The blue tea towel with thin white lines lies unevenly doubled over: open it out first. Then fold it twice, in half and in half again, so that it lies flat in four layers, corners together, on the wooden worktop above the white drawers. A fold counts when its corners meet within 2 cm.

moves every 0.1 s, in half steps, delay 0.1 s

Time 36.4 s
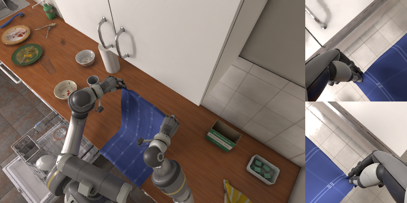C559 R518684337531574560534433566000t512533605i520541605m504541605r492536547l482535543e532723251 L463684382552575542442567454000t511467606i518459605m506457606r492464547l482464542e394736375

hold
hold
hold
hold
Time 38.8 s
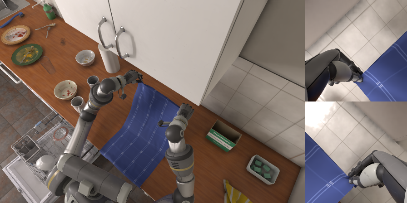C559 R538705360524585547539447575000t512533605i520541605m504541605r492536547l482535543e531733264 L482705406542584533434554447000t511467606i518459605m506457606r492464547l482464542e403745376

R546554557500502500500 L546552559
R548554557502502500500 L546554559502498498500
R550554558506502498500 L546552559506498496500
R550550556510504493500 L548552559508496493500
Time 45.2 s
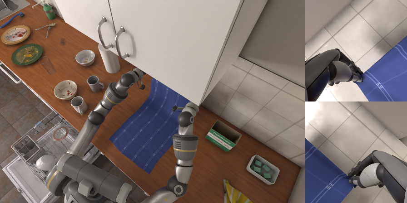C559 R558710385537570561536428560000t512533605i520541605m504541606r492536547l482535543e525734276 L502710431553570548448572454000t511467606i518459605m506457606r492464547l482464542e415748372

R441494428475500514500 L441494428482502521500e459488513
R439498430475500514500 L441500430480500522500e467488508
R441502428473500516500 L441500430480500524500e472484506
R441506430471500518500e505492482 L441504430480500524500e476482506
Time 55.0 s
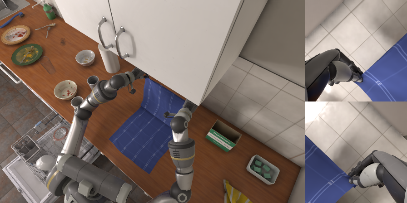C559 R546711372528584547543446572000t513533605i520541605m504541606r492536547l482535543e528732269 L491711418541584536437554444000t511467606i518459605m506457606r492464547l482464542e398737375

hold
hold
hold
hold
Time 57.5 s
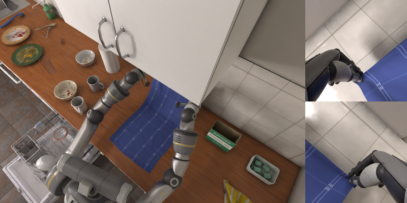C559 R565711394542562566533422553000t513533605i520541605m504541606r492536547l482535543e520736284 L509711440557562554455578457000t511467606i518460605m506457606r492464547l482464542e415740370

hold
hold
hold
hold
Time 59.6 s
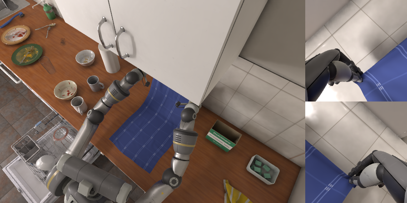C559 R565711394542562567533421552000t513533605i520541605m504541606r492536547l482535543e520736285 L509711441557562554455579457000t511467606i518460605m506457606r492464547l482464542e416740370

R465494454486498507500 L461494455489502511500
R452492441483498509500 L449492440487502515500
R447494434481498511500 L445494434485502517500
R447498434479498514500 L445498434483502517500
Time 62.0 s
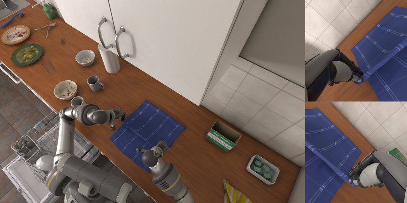C559 R507756323501600501560498580000t513533605i520541605m504541606r492536547l482535543e538744247 L451756369502600501433502425000t511467606i519459605m506457606r492464547l482464542e369750378

R467560460494504504500 L467560460494496506500
R471554464496502502500e503510484 L471552464496498502500e471514494
R476544472496502502500e503496480 L476544472496498502500
R480534475e501498486 L482534475498498502500
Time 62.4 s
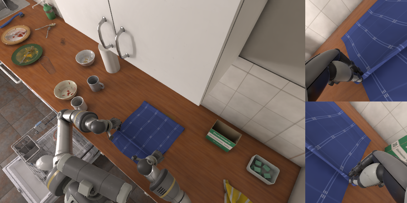C559 R499769314498600497563503578000t513533605i520541605m504541606r492536547l482535543e539748243 L444769360498600497436496423000t511467606i519459605m506457606r492464547l482464542e363755377

R487524483e501506492 L487526483
R491518491e502506496 L491518491
R496508496 L496508496
hold
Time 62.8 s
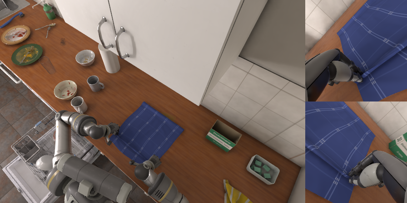C559 R496775310497600496563505577000t513533605i520541605m504541606r492536547l482535543e540749241 L440775356497600496437495423000t511467606i519459605m506457606r492464547l482464542e361757376

hold
R500500500
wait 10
Rt501515494i498493497m500495496r500500501 Lt503480494i499508497m499508496r500500501l500500501
Rt500504498i500502500m501504499l500500501 Lt502494497i502497500m499498498r500501503l500500502
Rt500491500i500509500m501515500r500499505l500499504 Lt501509499i501486501m499487499r500502507l501502503
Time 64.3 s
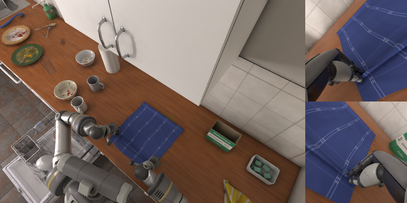C559 R496775310497600496563505577000t513533605i520541605m504541606r492536547l482535543e540749241 L440775356497600496437495423000t511467606i519459605m506457606r492464547l482464542e361757376

Rt500485500i499517500m501517500r500498507l501498506 Lt501514499i501485500m499484499r500501505l501502504
Rt500484500i499517500m501515500 Lt501517498i499482498m499486499l500501503
Rt500491500i499511500m500507500l500499503 Lt500510499i500489499m500493500r500500502l500500502
Ri500504500m500502500r500500502 Li500495500m500498500
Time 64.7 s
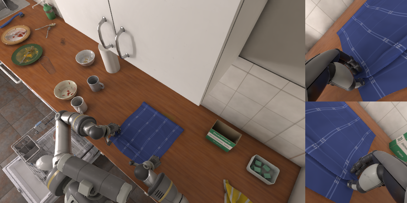C559 R496775310497600496563505577018t513524605i520553606m505556605r492534553l482533547e540749241 L440775356497600496437495423016t512475605i520448606m505444605r492466553l482466546e361757376

Rl500500501 Lr500500502l500500501
Lm500501500l500500501
Lr500500501l500500501
Lt500499500l500500501
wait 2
R500502500502502498500 L500502500502500498500
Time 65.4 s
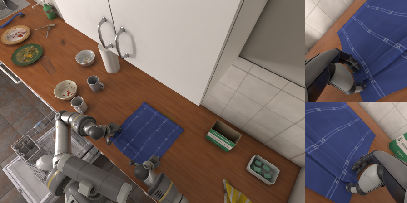C559 R496775310497600496563505577029t513518605i520560606m505560605r492534555l482533550e540749241 L440775356497600496437495423028t512481604i520440605m505440605r492466555l482466549e361757376

R500504500506502498500 L500504498506500496500l501501501
R498504500506500498500 L500506498506500496500
R500502498504500498500
R500502500502500498500 L500502500502500498500
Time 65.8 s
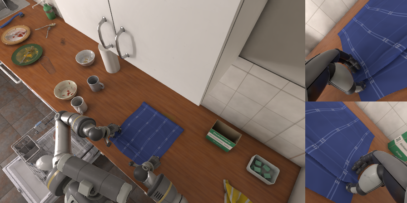C559 R496776310499600500564501577029t513518605i520560606m505560605r492534555l482533550e540749240 L440776356500600499437499423028t512481604i520440605m505440605r492466555l482467550e360758376

hold
hold
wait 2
R500502500 L500504500
L500506500
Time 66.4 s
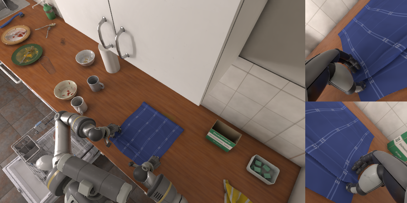C559 R496776310500600500564500577029t513518605i520560606m505560605r492534555l482533550e540749240 L440776356500600500437500423028t512481604i520440605m505440605r492466555l482467550e359758376

R500502500 L500506500
R500502500 L500506500
Li499500500
L500506500
Lm500499501
L500506500498500502500
R500494500 L500498500m500498501
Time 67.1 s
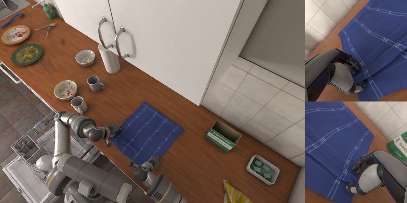C559 R496777310500600500564500577029t513518605i520560606m505560605r492534555l482533550e540749240 L441777356501600500437501423027t512481604i520441605m505441605r492466555l482467550e359758376

R500482500 L500486500
R500478502 L500482500
R500486500 L498488500
L500496500m500501500
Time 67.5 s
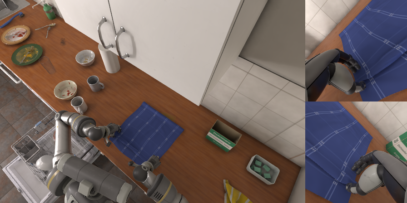C559 R496773310500600500564500577029t513518605i520560606m505560605r492534555l482533550e540748241 L440774356500600500437500423028t512481604i519441605m505439606r492466555l482467550e360757376

hold
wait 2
R500502502
Re498496496 L500502500e496496496
R500502500 Le492492495
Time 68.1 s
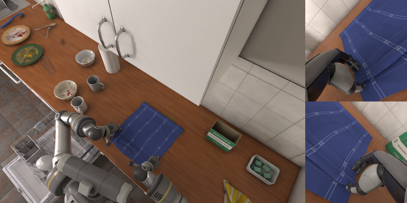C559 R496773310500600500564500577029t513518605i520560606m505560605r492534555l482533550e540748241 L440774356500600500437500423028t512481604i519441605m505440606r492466555l482467550e360757376

R500502498e495492490 L498502500e489490491
Re493488488 Le487488489
Re491484487 Le487484487
R500502500e489482485 L500502500e485480485
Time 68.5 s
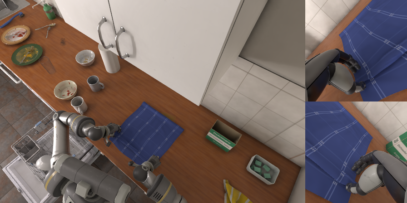C559 R496774310500600500564500577029t513518605i520560606m505560605r492534555l482533550e539746239 L440774356500600500437500423028t512481604i519441605m505440606r492466555l482467550e358755375

Re487480481 Le485478481
Re484476479 L502504500e482474479
Re482474479 Le482472477
Re482474479 Le482472477
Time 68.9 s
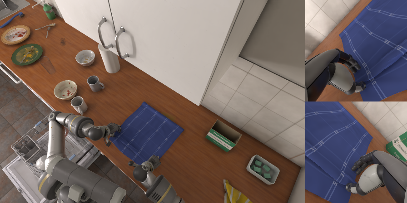C559 R496774311500600500564500577029t513518605i520560606m505560605r492534555l482533550e536741235 L441774356500600500437500423028t512481604i519441605m505440606r492466555l482467550e355749371

Re481474481 Le484472477
Re481472481 Le484472477
Re479472482 Le486470475
Re479470482 L498500500e486468475
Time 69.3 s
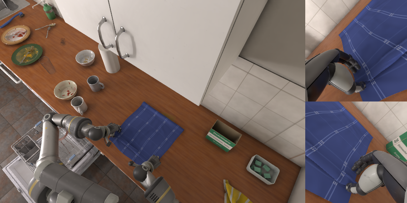C559 R496774311500600500564500577029t513518605i520560606m505560605r492534555l482533550e532735230 L441775356500600500437500423028t512481604i519441605m505440606r492466555l482467550e351743366

Re479468484 Le486468475
R500500500e477470486 Le490470475
Re477470486 L500500500e490468475
Re477468486 Le492466475
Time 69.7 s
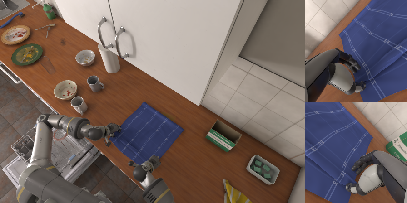C559 R496774311500600500564500577029t513518605i520560606m505560605r492534555l482533550e527728226 L440775356500600500437500423028t512481604i519441605m505440606r492466555l482467550e348736360

R500500500e479472489 Le494472478
R500498500e483478493 L500500500e495478484
Re488484495 L500500502e497484488
R500498500 L500496502e497488492
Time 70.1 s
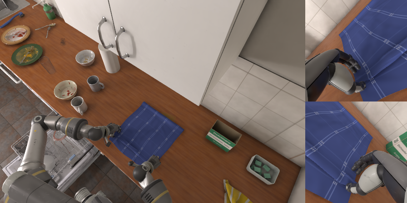C559 R496774310500600500564500577029t513518605i520560606m505560605r492534555l482533550e522722224 L440775356500600500437499423028t512481604i519441605m505440606r492466555l482467550e347730356

Le498492494
hold
hold
hold
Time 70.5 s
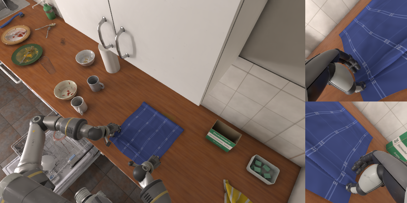C559 R496774310500600500564500577029t513518605i520560606m505560605r492534555l482533550e521720223 L440774356500600500437499423028t512481604i519441605m505440606r492466555l482467550e347728354

R500504500 L500502498
R498510498 L500506496
R498512498 L500508496
R498508498 L500506498
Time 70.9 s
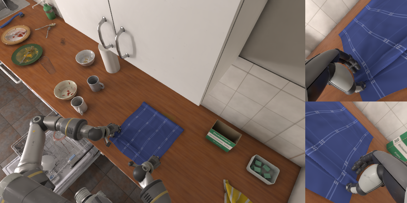C559 R496775310500600500564500577029t513518605i520560606m505560605r492534555l482533550e521721223 L440775356500600500437500423028t512481604i519441605m505440606r492466555l482467550e347728354

hold
R500500500 L500500500502500498500
hold
hold
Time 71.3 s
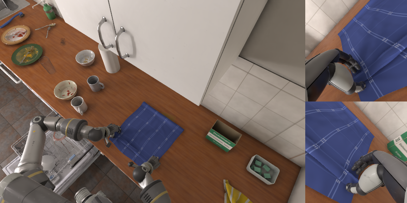C559 R496776310500600500564500577029t513518605i520560606m505560605r492534555l482533550e521721223 L440776355500600500437500423028t512481604i519441605m505440606r492466555l482467550e347729354

R496500494 L496500494
R491500489 L491500489
R489500485 L489500487
R487500485 L489500485
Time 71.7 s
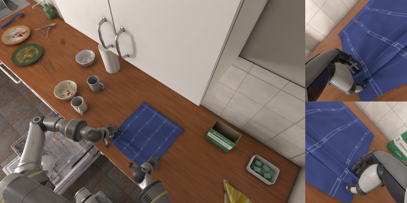C559 R495776309500600500564500577029t513518605i520560606m505560605r492534555l482533550e521721223 L440776355501600500437501423028t512481604i519441605m505440606r492466555l482467550e346729354

R487500485 L487500483
R487498485 L487500485
R487498485 L487500485
R487500485 L487500485m500500499
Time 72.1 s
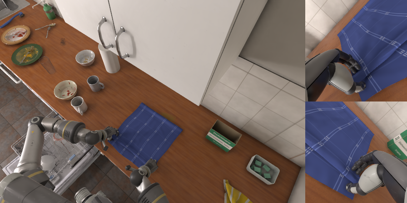C559 R492776306500600500564500577029t513518605i520560606m505560605r492534555l482533550e521722221 L437776351501600500437501423028t512481604i519441605m505440606r492466555l482467550e344729353

R487500485 L487500485
R489500485 L489500485
R493500490 L493498490
hold
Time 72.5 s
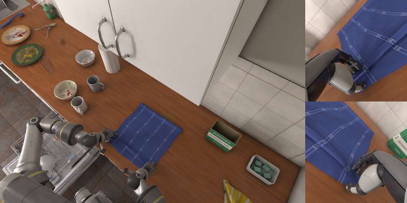C559 R489776303500600500564500577029t513518605i520560606m505560605r492534555l482533550e521722220 L434776348501600500437501423028t512481604i519441605m505440605r492466555l482467550e342730353

hold
L500500500
L498500498
R496500494 L494500494
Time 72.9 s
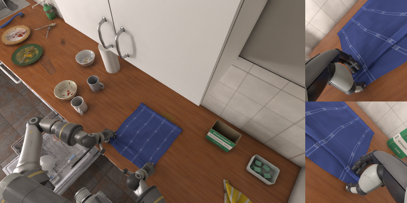C559 R489776302500600500564500577029t513518605i520560606m505560605r492534555l482533550e521722220 L434776347501600500437501423028t512481604i519441605m505440605r492466555l482467550e342729353

R491500489 L491500489
R489500487 L489500485
R489500489i500499500 L489500485
R491500489 L487500485
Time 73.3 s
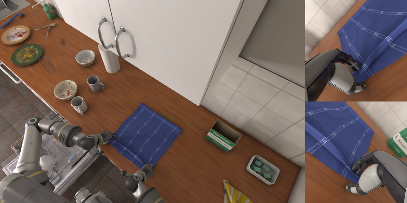C559 R487776300500600500564500577029t513518605i520560606m505560605r492534555l482533550e521722219 L431776345501600500437501423028t512481604i519440605m505440605r492466555l482467550e340730352

R491500487 L487500487i501500500
R489500487 L489500485
R489500489 L489500485
R489500489 L487500485
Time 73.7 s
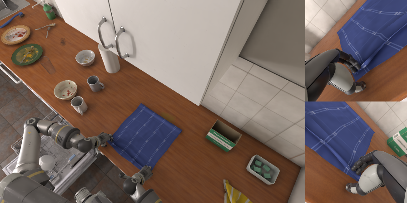C559 R485776297500600500564500577029t513518605i520559606m505560605r492534555l482533550e521723218 L429776342501600501437501423028t512481604i520440605m505440605r492466555l482467550e339730352

R491500487 L489500487e496492500
L493500492
R498500498 L498500498
hold
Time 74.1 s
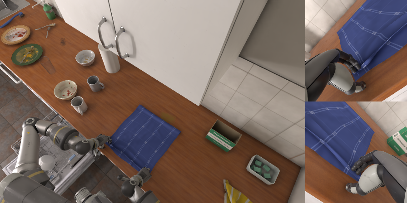C559 R483776295500600500564500577029t513518605i520559606m505560605r492534555l482533550e522723217 L427776339501600500437501423028t512481604i520440605m505440605r492466555l482467550e337729352

hold
hold
R498496496 L498498496
R493494492 L493494492
R493486492 L493486492
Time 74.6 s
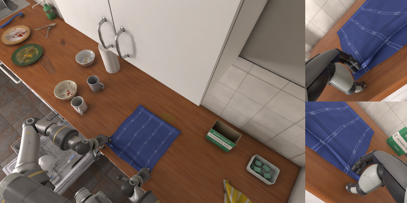C559 R483776294500600500564500577029t513518605i520559606m505560605r492534555l482533550e522723217 L426776339501600500437501423028t512481604i520440605m505440605r492466555l482467550e337729352

R496478494 L496478494
R500464498 L500464498
R502454502 L502454502
R500468502 L502468502
